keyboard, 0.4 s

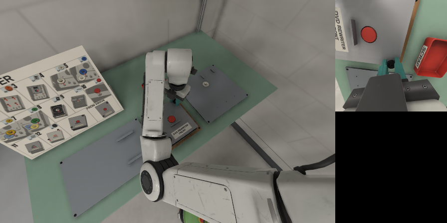R 36 486 290, 0 100 0, -81 0 59, 21. Base. Head -34 64. Camera 538, 0 90 44, 100 0 0

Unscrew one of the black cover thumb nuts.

> z13
